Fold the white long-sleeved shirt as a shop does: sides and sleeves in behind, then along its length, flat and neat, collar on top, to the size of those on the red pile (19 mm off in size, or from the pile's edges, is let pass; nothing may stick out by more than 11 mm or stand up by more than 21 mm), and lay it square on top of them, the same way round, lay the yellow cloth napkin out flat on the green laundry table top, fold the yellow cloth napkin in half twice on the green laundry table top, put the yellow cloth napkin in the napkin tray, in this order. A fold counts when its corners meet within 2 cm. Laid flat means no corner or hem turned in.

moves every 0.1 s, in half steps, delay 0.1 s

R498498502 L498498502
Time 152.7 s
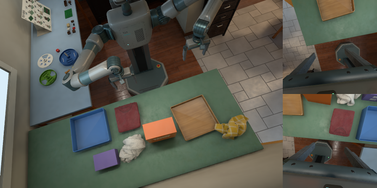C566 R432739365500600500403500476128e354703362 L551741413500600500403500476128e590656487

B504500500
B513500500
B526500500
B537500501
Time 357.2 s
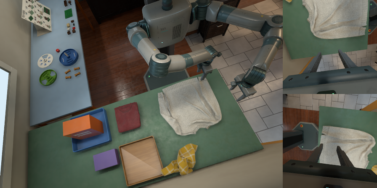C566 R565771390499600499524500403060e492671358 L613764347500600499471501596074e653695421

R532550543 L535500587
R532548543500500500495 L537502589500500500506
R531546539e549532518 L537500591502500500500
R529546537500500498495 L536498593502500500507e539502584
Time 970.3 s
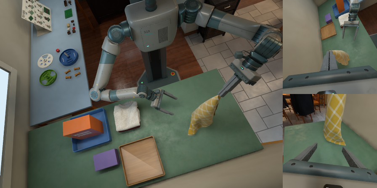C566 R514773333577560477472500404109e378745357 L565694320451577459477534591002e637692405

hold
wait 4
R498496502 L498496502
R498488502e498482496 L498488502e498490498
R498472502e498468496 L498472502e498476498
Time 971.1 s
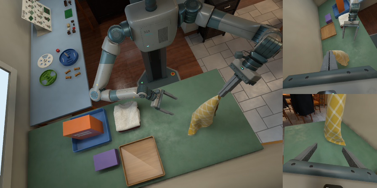C566 R514773333577560477472500404109e378745357 L565694320451577459477534591002e637692405

R500456502e500454496 L498454504e498460496
R500442502e500446496 L498440504e496448494
R498436502e500442496 L498434504e496444494
R498436502e500442496 L498436502e496444494
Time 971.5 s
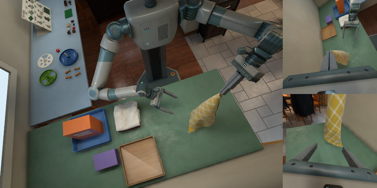C566 R514765333577560477472500404109e378738356 L565686320451577459477534591002e636686404

R498444502e500444498 L498442502e498448496
R500444502e500444498 L498444502e498448498
R500446502e500444500 L498444502e498446498
R500444502e500444500 L500444502e498446498
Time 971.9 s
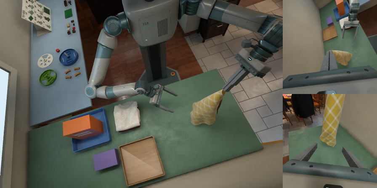C566 R514755333577560477472500404109e378728356 L565676320451577459477534591002e636676404

R498442502e500444498 L500442502e498444498
R498444502e500446498 L498444502e498448498
R498454502e500450502 L498454502e500454500
R498472502 L498472504
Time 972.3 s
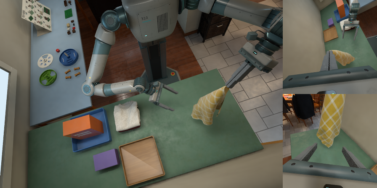C566 R514746333577560477472500404109e378719356 L565666320451577459477534591002e636666404

hold
hold
R500496502
hold
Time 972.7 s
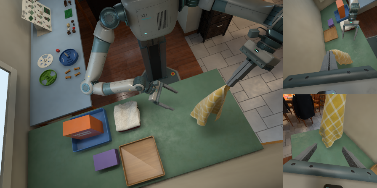C566 R514744333577560477472500404109e378715357 L565664320451577459477534591002e637662405

hold
hold
hold
L498496502
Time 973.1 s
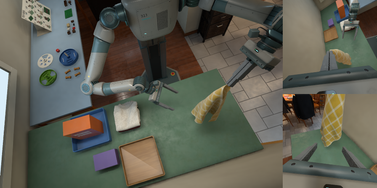C566 R514744333577560477472500404109e378715357 L565664320451577459477534591002e637662405

hold
hold
hold
hold
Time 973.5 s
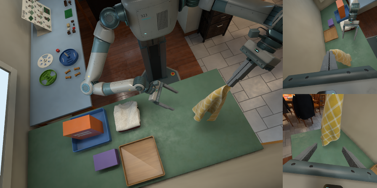C566 R514744333577560477472500404109e378715357 L565664320451577459477534591002e636662404

hold
hold
hold
hold
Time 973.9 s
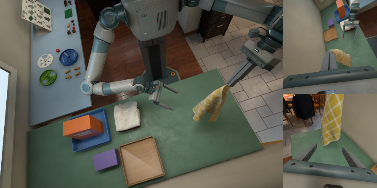C566 R514744333577560477472500404109e378715357 L565664320451577459477534591002e636662404

hold
hold
hold
hold
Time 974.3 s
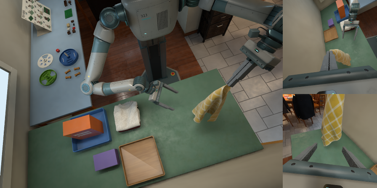C566 R514744333577560477472500404109e378715357 L565664320451577459477534591002e636662404

hold
hold
hold
hold
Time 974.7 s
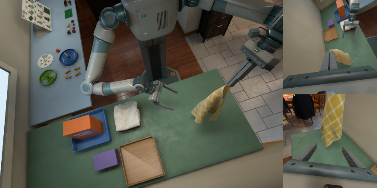C566 R514744333577560477472500404109e378715357 L565664320451577459477534591002e636662404

hold
hold
hold
hold
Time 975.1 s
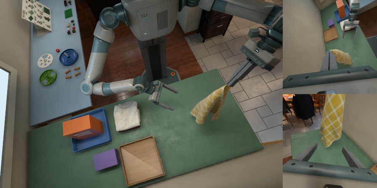C566 R514744333577560477472500404109e378715357 L565664320451577459477534591002e636662404

hold
hold
hold
hold
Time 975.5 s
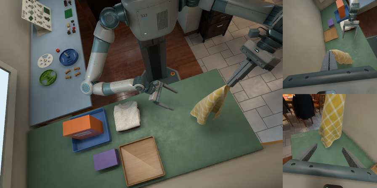C566 R514744333577560477472500404109e378715357 L565664320451577459477534591002e636662404

hold
hold
hold
hold
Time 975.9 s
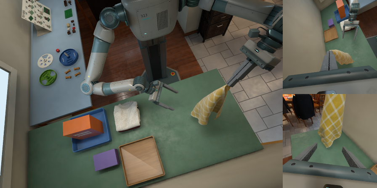C566 R514744333577560477472500404109e378715357 L565664320451577459477534591002e636662404

hold
hold
hold
hold
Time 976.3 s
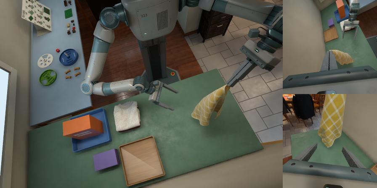C566 R514744333577560477472500404109e378715357 L565664320451577459477534591002e636662404

hold
hold
hold
hold
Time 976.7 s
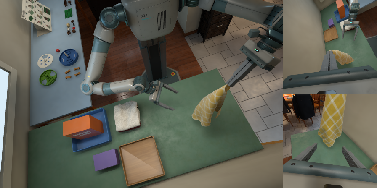C566 R514744333577560477472500404109e378715357 L565664320451577459477534591002e636662404

hold
hold
hold
hold
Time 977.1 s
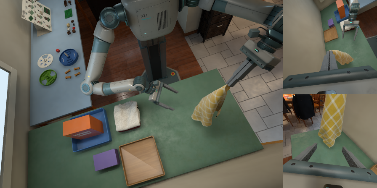C566 R514744333577560477472500404109e378715357 L565664320451577459477534591002e636662404

hold
hold
hold
hold
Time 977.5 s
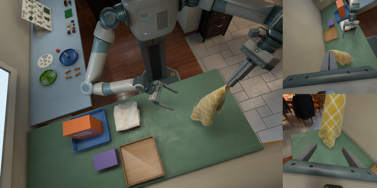C566 R514744333577560477472500404109e378715357 L565664320451577459477534591002e636662404

hold
hold
L498498504498504498500
R498500500500498498503 L498500504496506496500
R498502498 L498500506494512490500
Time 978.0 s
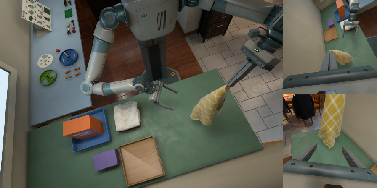C566 R514744333577560477472500404109e378715357 L565664320451577459478534591002e636662404

R496502496498498498493 L498498506493518486500
R496502496498498498500 L498496506491522484500
R498504496498496496500 L500498504491524482500
R498504496 L500498504491524482500
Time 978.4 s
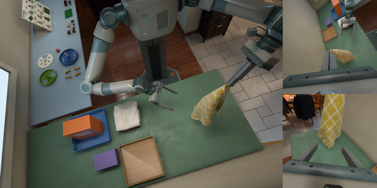C566 R513744332578559478473500404105e377714357 L565664321453579460489539591002e636661403

R498504496500496496496 L500498504491524482500
R498504498 L500498506489524482500
R498504498498498498500 L500498506489524480500
R498504498498498498500 L500498506489524480500
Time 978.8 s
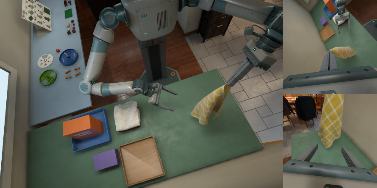C566 R513745331579557480475500403101e376714357 L565664321456582462507545589002e635660401

R498504496498496498496 L500498506491524480500
R498504496500496496500 L498498506491526482500
R498504496 L498498506489526482500
R498504496498498496500 L500498506489524482500
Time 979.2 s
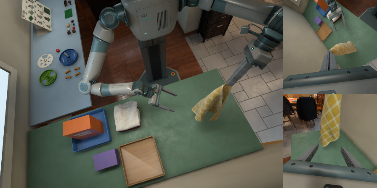C566 R513746330580556481477500403097e375713357 L566664322461584463526548584002e634658400

R498504496498498498496 L500498506489524482500
R500504496498496498500 L502498506491524482500
R500502496 L500498504491524482500
R500504496500496496500 L500498504491524482500
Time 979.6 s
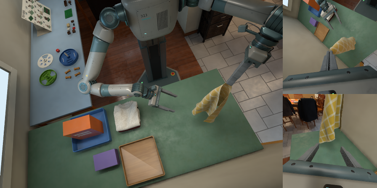C566 R513747329582555482478500402093e374713357 L566664322465586463543550575002e633657399

R500504496498498496496 L498498504489524482500
R498504496498498496500 L498498506491526482500
R498502498 L498496506491526482500
R500502498500496498500 L498496506493528482500
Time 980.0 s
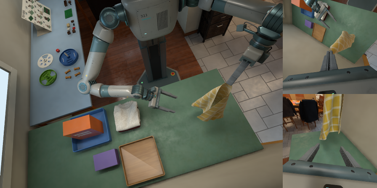C566 R513748328583553483480500402089e374712357 L566664323469588463559548565002e632656397

R502502496500496498496 L498496506495528482500
R500502494500496496500 L500498508497528484500e494486492
R500502496 L502498508497528484500
R500502498498498496500 L502498510497526484500e500480500
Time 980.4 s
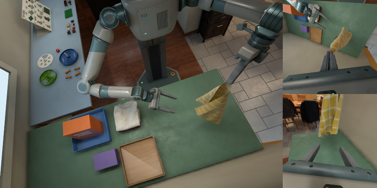C566 R514749327584552485482500402085e374711356 L566664323472590465574543552002e631654396

R502502498498498498496 L500500508497528484500e500472502
R502504496498496498500 L500498508497528484500
R502504496500496498500 L500498506497528484500
R500502496500496496500 L500496504497528484500
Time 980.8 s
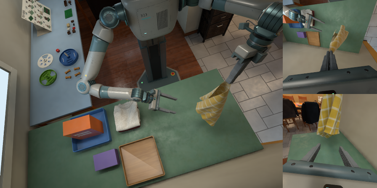C566 R514750326585550486484499401081e374710356 L566665324476591468585536538002e631650396

R500502498500498496496 L498498504497528484500e494480494
R498502498500498496500 L498498506497528484500
R500502498 L500498508495528484500
R500504498498498498500 L500498508495528484500e498478500
